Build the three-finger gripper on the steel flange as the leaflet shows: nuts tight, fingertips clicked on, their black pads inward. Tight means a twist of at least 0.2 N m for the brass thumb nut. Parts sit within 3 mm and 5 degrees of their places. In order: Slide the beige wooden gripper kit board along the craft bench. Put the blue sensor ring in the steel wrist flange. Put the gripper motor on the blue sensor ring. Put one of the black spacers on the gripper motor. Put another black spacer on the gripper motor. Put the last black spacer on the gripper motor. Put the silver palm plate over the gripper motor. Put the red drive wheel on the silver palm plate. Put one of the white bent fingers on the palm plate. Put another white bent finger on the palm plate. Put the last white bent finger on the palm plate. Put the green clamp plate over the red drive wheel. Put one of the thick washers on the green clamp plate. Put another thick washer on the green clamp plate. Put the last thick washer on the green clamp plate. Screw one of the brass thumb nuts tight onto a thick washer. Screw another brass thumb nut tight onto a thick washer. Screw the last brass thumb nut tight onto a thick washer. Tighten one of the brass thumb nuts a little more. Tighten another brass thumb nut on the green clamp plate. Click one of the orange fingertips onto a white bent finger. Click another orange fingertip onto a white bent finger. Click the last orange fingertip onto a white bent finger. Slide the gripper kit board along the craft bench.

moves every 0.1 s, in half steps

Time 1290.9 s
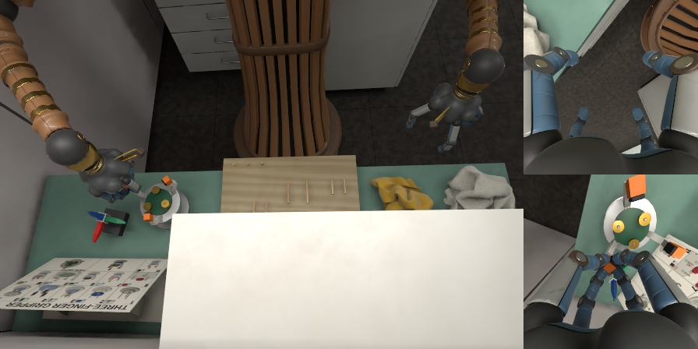C570 R374730328500600500463500407011t500484678i518500679m500515678r482500679e322638416 L613753380500600500400500502150t500585679i585500679m500416679r416500679e631688483

R500516502
R500514502
R500516502
Ri471500481m500473482r530500481
R500512502
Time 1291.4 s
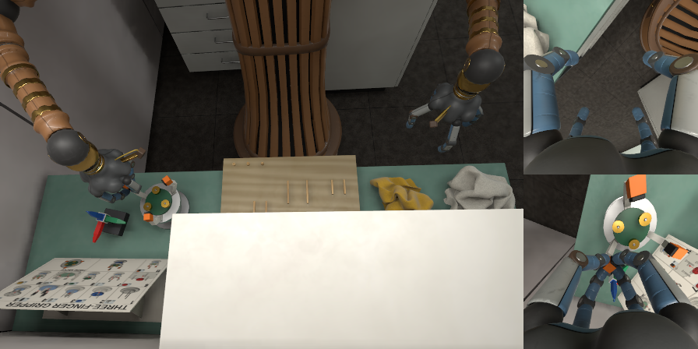C570 R374730328500600500463500407011t500484678i518500679m500515678r482500679e322638416 L613753381500600500400500502150t500585679i585500679m500416679r416500679e631688483

R500506502
R500502502
R500498502
R500496502
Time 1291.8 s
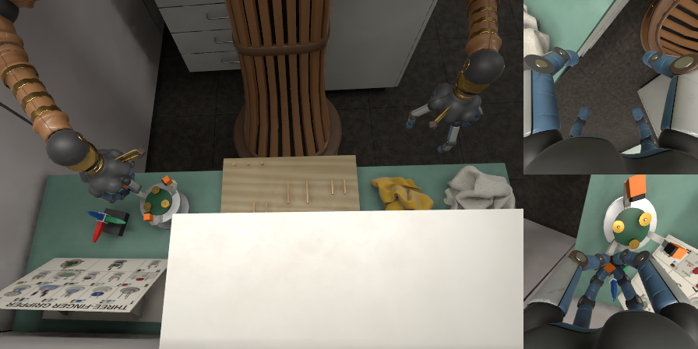C570 R374730328500600500463500407011t500484678i518500679m500515678r482500679e322638416 L613753380500600500400500502150t500585679i585500679m500416679r416500679e631688483

R500494502
hold
R500494502
hold
hold
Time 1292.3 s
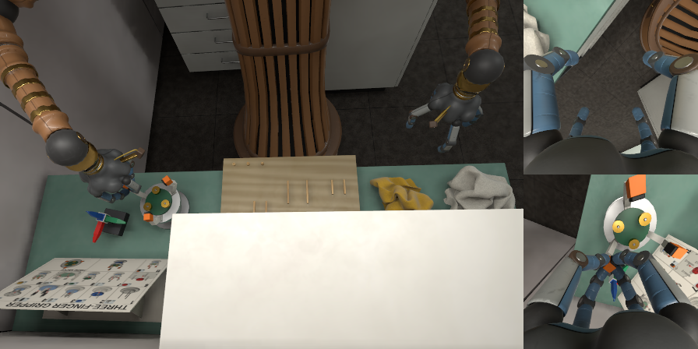C570 R374730328500600500463500407011t500484678i518500679m500515678r482500679e322638416 L613752380500600500400500502150t500585679i585500679m500416679r416500679e631688483

R500500502 L472488498
R500508502 L440478494
R500512502e503502494 L415478489e497524459
R500516502 L401488488e492532451
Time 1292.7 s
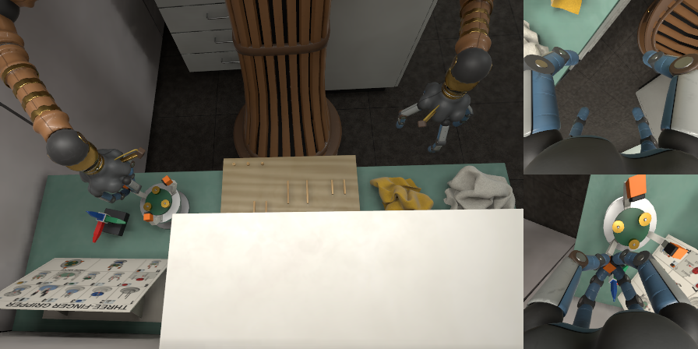C570 R374730328500600500463500407011t500484678i518500679m500515678r482501679e322638416 L602749379500600500400500502150t500585679i585500679m500416679r416500679e630691478

L395504485e483542445
L397518485e476544447
R500510502 L399530487e472544450
R500504502t500515492i477500487m500479487r523500487 L401538488e480534447
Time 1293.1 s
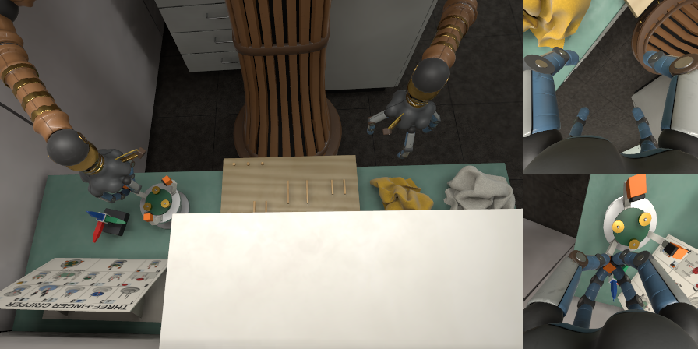C570 R374730328500600500463500407011t500484678i518500679m500515678r482500679e322638416 L579753376500600500400500502150t500585679i585500679m500416679r416500679e625701467

R500504502t500505497i492500496m500492496r508500496 L405542488e482528447
R500500502t500499500i501500500m500501500r499500500 L414540491e473532456
R500478504 L434534494e472530468
R505456507500496500500t500501499i499500499 L454524496e478522479
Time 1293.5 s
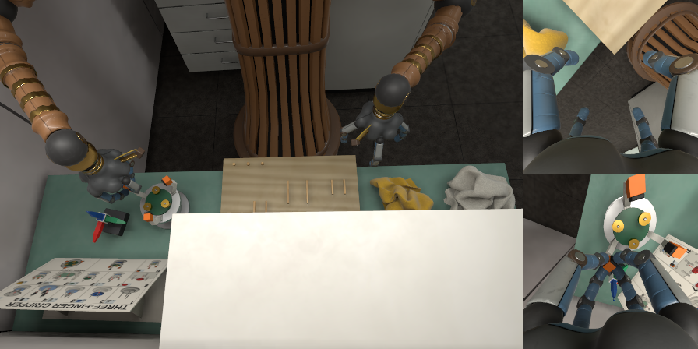C570 R374728328500600500463500407016t500481679i520500680m500517679r480500680e322637416 L561762373501600500400501502150t500585679i585500679m500416679r416500679e620707457

R525448523500476500500t500501499i499500499 L478510499e487510490
R549456542500456500500t500497500i503500500m500505500r497500500 L496502501e496502498
R569472557500446500500t500490500i509500500m500511500r491500499
R577484564500440500500t500485500i514500500m500516500r486500500
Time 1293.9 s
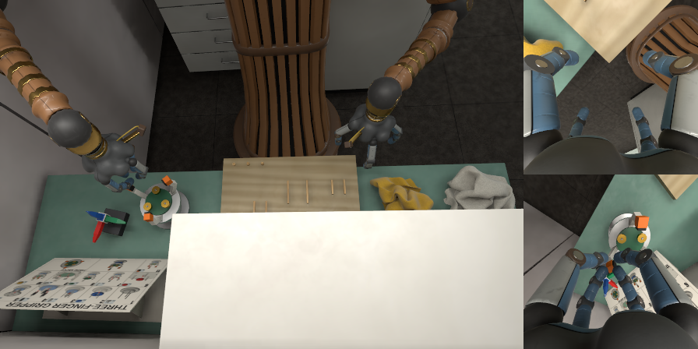C570 R383719336500600499490499400023t500478678i522500679m500521678r477500679e321630418 L557763373500600500400500502150t500585679i585500679m500416679r416500679e619708456

R579496564502438498500t500485500i514500500m500516500r486500500e501488490
R577508562502438498500m500511501
R573526562502434500500
R569544559502434500500
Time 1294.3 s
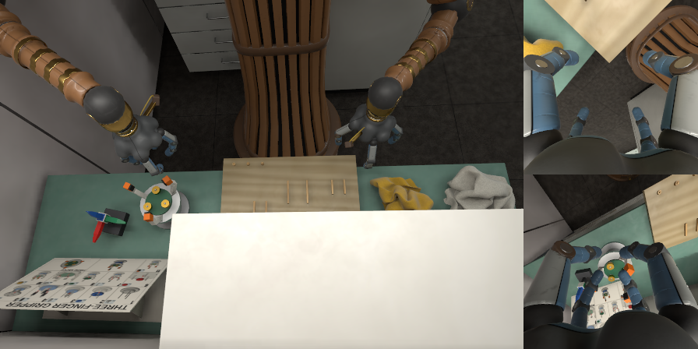C570 R400721350500600500539500408052t500464678i536500679m500536679r464500679e322630415 L557763373500600500400500502150t500585679i585500679m500416679r416500679e619708456

R564558554500438498500
R560568550500444498500e514528466
R555572547500444500500e519530458
R551574545500442500500e521534458
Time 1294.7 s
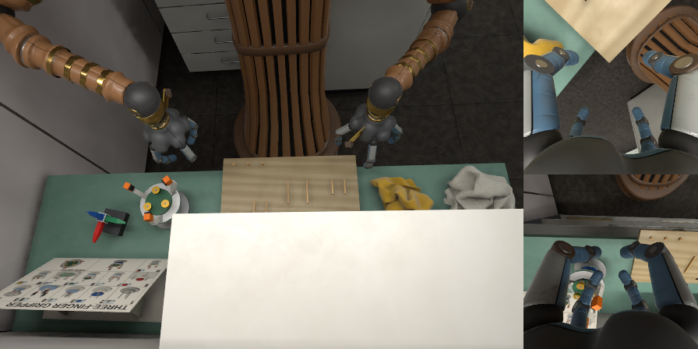C570 R413736360500600500576500435053t500463678i536500679m500536679r464500679e325636407 L557763373500600500400500502150t500585679i585500679m500416679r416500679e619708456

R551576543500440498500
R551576543500440500500
R549574542500442500500
R545568540500448500500
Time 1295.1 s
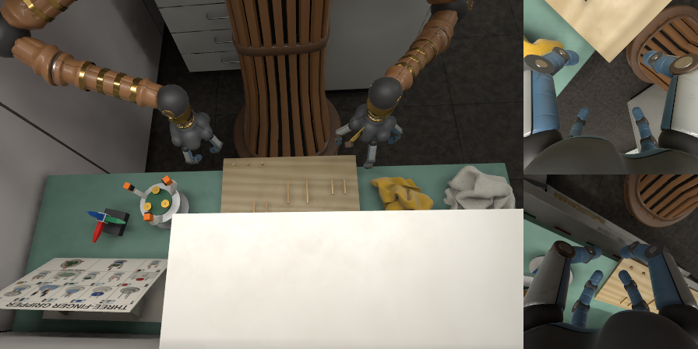C570 R424754369500600500597500476053t500463678i536500679m500536679r464500679e331645397 L558763373500600500400500502150t500585679i585500679m500416679r416500679e619709456

R534552533500458500500
R523536523500470500500
R513518512500486498500
hold
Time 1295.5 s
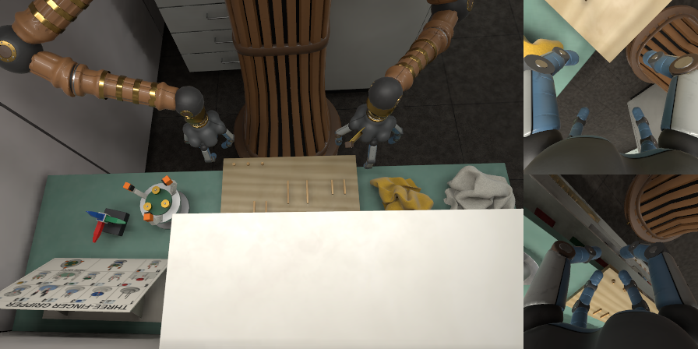C570 R429763374500600500600500499053t500463678i536500679m500536679r464500679e336649391 L558763373500600500400500502150t500585679i585500679m500416679r416500679e619708456

R500498502500500500500
hold
R502502500 L500502500
R505518493 L495520493500498500500
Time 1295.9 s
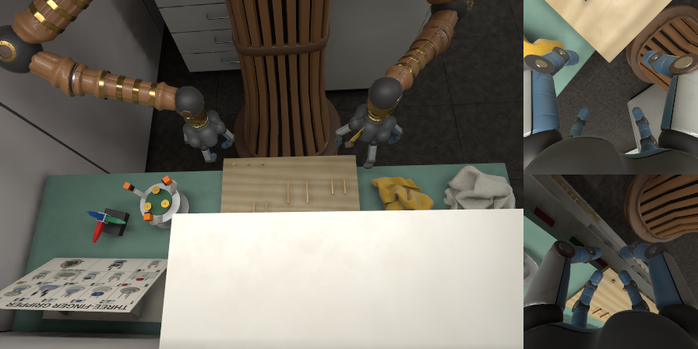C570 R429763374500600500600500499053t500463678i536500679m500536679r464500679e336649390 L558763373500600500400500502150t500585679i585500679m500416679r416500679e619709456

R508536487 L490536487
R507540489 L491538489e493506491
R505534495 L495534495e499500496
R502528500 L498528500e500500502
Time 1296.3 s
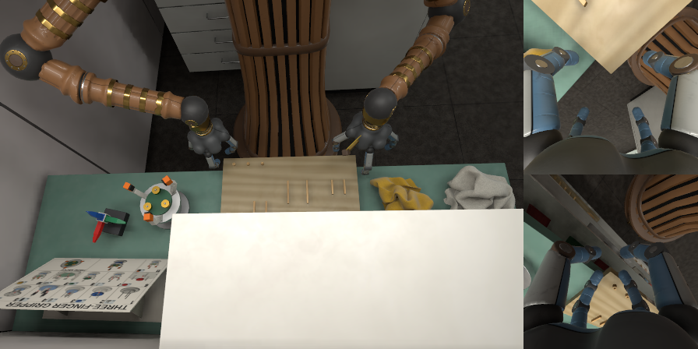C570 R431771372500600501600500499053t500463678i536500679m500536679r464500679e339655389 L556771370500600501400500501150t500585679i585500679m500416679r416500679e617710454

R500522500 L498520502e498502502
R508510497 L494512499e495506495
R515502494 L485504494e489510489
R521500493 L479500491e486512484
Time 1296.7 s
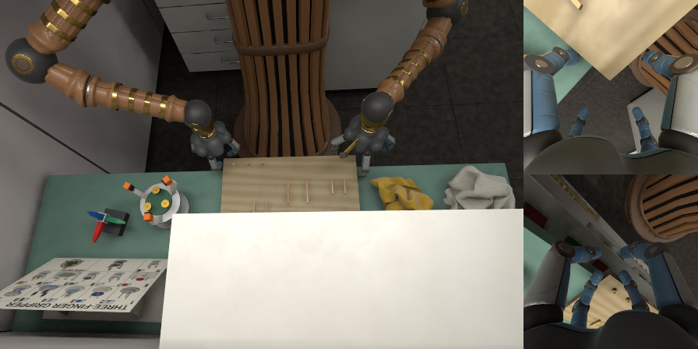C570 R432774371500600500600500499053t500463678i536500679m500536679r464500679e341657388 L555775370500600500400500501150t500585679i585500679m500416679r416500679e615711453

R523500495 L478498495
R515498496 L486498496
R509498495 L495498495
R509500491r497505501 L501498490i503505500
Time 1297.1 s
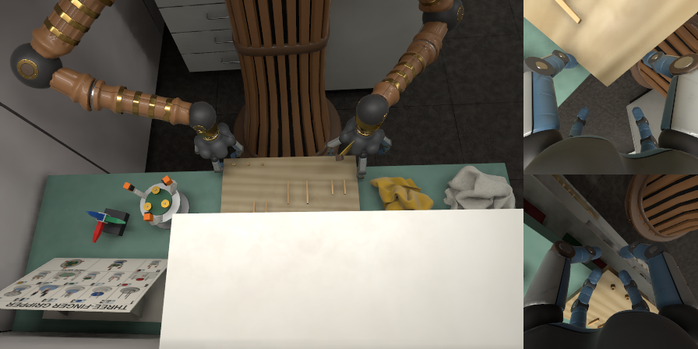C570 R435774369500600500600500499053t500463678i536500679m500536679r466495678e343659385 L552774368500600500400500500150t500585679i583495679m500416679r416500679e613713451

R510500483r497506501 L504498482i503506500
R511498473r496507501 L505500472i503507499
R512498467498500500500r496508501 L506500465i503508499e493506473
R515498462r495508502 L507498459i503508499e494506467
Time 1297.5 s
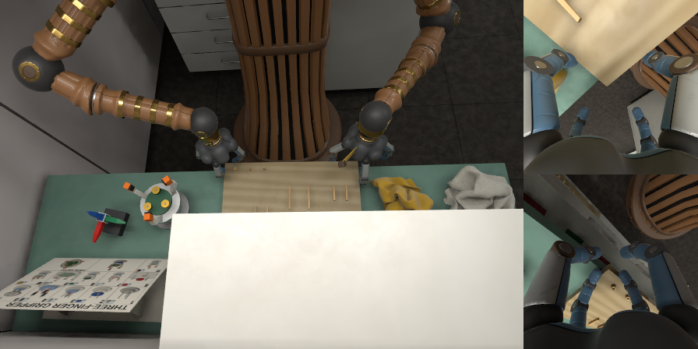C570 R437774364499600500600501498053t500463678i536500679m500537679r465495678e345659383 L553775362500600500400500500150t500585679i584497679m500416679r416500679e611714447

R517498458500500500500r496509502 L510498455498504500500
R515498458r495510502 L510498455i502508500
R515498464498500498500r496511501 L505498460i501509500
R512498469498500498500r496511501 L502498468e494502471
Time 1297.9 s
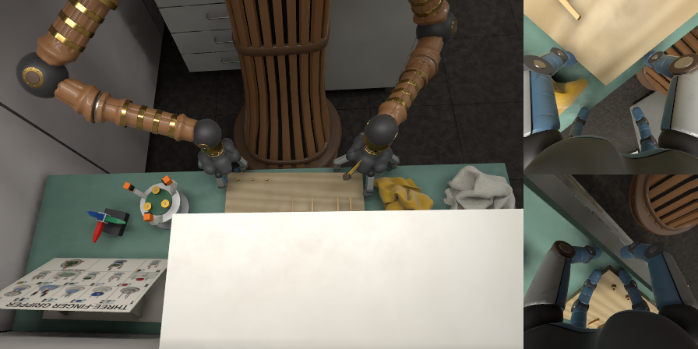C570 R439774355499600500600501497053t500463678i536500679m500537679r464497679e349659378 L556775352500600500400500500150t500585679i586498679m500416679r416500679e608717441

R509498477r496511501 L499498476498506502500
Rr496512501 L498498486i500509500
R506498497 Li500510500
Rr496512500
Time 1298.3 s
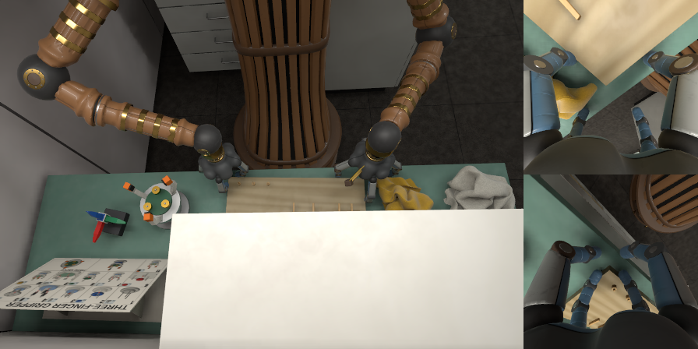C570 R440774351499600500600501496053t500463678i536500679m500537679r463498679e350659377 L557775348500600500400500500150t500585679i586498679m500416679r416500679e607717438

Li499511500
R504498502r496512500 Li498511499
R497498506r496513500 L501498506
R489496511 L511496511i498511499
